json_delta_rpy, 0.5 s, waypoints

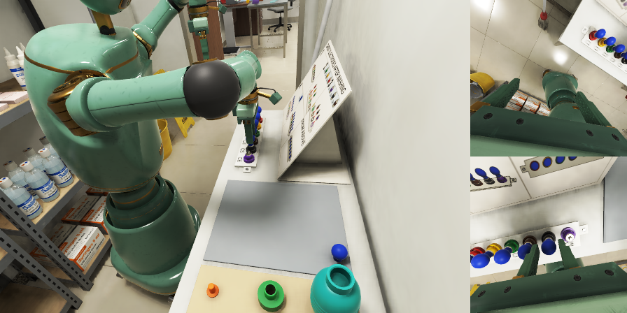R 480 -108 68, 1 -1 -100, -29 -96 0, 38. L 374 227 249, 0 0 -100, 0 -100 0, 110. Camera 410 -754 489, 2 79 -61, 99 -10 -11

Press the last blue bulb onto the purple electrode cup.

{"right": {"position": {"x": 10.6, "y": -62.8, "z": 38.0}, "rotation": {"roll": 0.1, "pitch": -0.1, "yaw": -4.9}, "grip": 0.38}, "left": {"position": {"x": -0.3, "y": 0.2, "z": 0.1}}}
